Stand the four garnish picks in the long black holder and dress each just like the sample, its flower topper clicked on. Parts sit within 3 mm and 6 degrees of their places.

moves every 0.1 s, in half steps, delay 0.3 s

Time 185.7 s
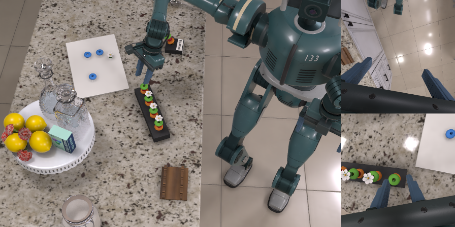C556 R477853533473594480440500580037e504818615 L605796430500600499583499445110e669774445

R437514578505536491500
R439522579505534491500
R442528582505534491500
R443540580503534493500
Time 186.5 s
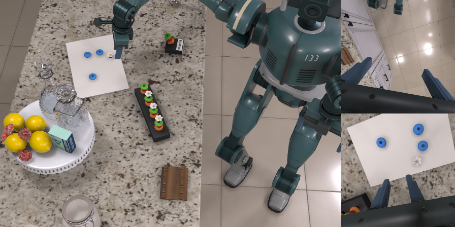C556 R452860567481598497488500599035e511815624 L605796430500600499583499445110e670774445

R484522523500510497500e498502499
R493510512500504500500e500498500
Re502500501
hold
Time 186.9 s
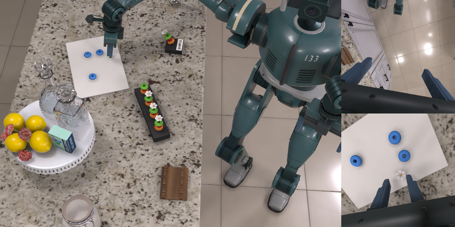C556 R445869578486599500504500600035e512816624 L605796430500600499583499445110e669774445

hold
hold
R500514500
R500530500
R500536500
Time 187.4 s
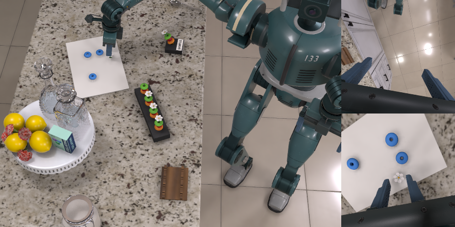C556 R445870579486599500505500600035e512815625 L605796430500600499583499445110e669774445

R499534502
R500524500
R500514500
R500508500
